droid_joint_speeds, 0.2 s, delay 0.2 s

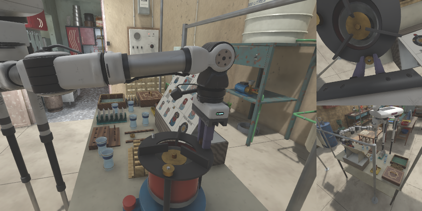R joints 26 97 -88 51 -86 96 2, 915 -7 227, 0 0 -100, -39 92 0, 24. Torso joints 688. Base. Camera 885 -407 471, -24 91 -35, 97 26 2

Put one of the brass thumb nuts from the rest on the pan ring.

[0.01, 0.02, -0.04, 0.00, 0.05, -0.02, 2.18, 1.00, 0.000, 0.000, 0.000, 0.00]
